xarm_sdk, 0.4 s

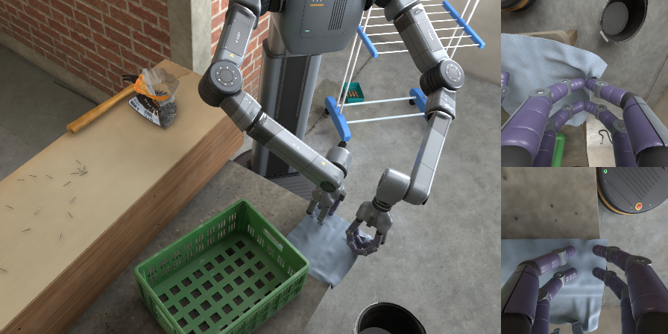R 554 -59 20, 0 1 -100, -63 78 1, 27, tips 22 -23 176, 22 23 176, -22 23 176, -22 -23 176. L 713 15 39, 18 -21 -96, 77 64 0, 0, tips 22 10 175, 22 -9 175, -22 -7 174, -22 7 174. Camera 1405 -593 1354, -62 19 -76, 22 97 7
right.set_servo_cartesian([554.0, -58.9, 20.4, 179.6, 0.3, -141.2])
right.set_gripper_position(154)
right.move_thumb(22.2, -23.4, 175.8)
right.move_index(22.1, 23.2, 175.7)
right.move_middle(-22.1, 23.3, 175.6)
right.move_ring(-22.1, -22.9, 175.7)
left.set_servo_cartesian([712.9, 14.6, 39.2, 179.9, 16.2, 129.8])
left.set_gripper_position(0)
left.move_thumb(21.9, 9.5, 175.0)
left.move_index(22.1, -8.7, 174.8)
left.move_middle(-22.1, -7.1, 173.9)
left.move_ring(-22.1, 6.9, 173.7)

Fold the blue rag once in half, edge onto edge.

right.set_servo_cartesian([553.2, -59.1, 13.1, 179.6, 0.3, -141.2])
right.set_gripper_position(165)
right.move_thumb(22.2, -24.1, 175.7)
right.move_index(22.1, 24.6, 175.6)
right.move_middle(-22.1, 24.6, 175.5)
right.move_ring(-22.1, -24.2, 175.6)
left.set_servo_cartesian([712.8, 14.7, 39.0, 179.9, 16.2, 129.8])
left.move_thumb(21.9, -1.2, 170.1)
left.move_index(22.1, 6.4, 167.3)
left.move_middle(-22.1, 6.6, 167.7)
left.move_ring(-22.1, -6.2, 167.6)
